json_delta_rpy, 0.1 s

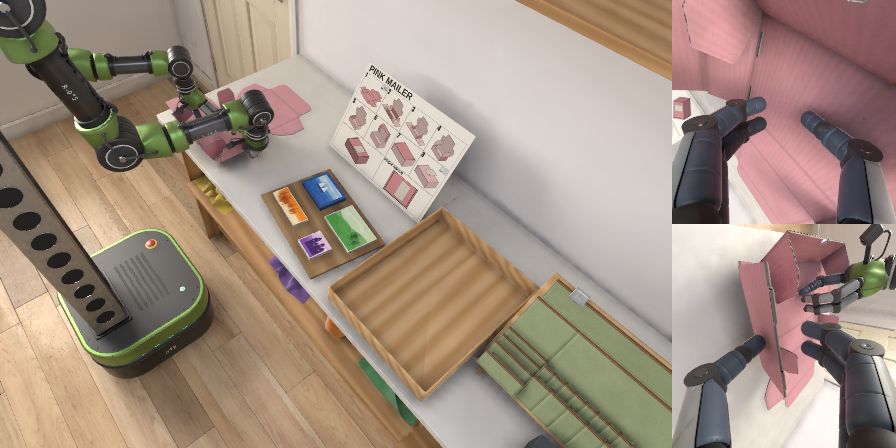R 483 -176 104, 2 76 -65, 1 65 76, 36, tips 0 -28 146, 12 26 146, -12 25 147. L 478 -12 34, 21 -62 -76, -24 72 -65, 35, tips 0 26 145, 12 -26 146, -12 -25 147. Base. Camera 9 -1153 1089, 40 45 -80, 77 -63 4

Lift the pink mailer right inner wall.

{"right": {"position": {"x": 1.1, "y": 13.7, "z": 6.7}, "grip": 0.27}, "left": {"grip": 0.50}}
